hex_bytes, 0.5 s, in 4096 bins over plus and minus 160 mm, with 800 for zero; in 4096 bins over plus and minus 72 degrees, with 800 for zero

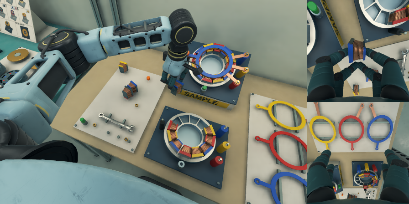R 449 313 135, 0 100 0, -38 0 -93, 112, tips 19 -66 131, 19 66 131, -19 66 131, -19 -66 131. L 74 422 368, 1 100 2, -63 2 -77, 26, tips 19 20 130, 19 -23 131, -19 -4 130, -19 5 130. Base. Camera 1445, 0 83 55, 100 0 0

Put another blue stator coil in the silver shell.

804800801800800800000800800800800800800800800800800800800C8786E80980D8018CBE6480080581480080E7F3800800800800800800800800800
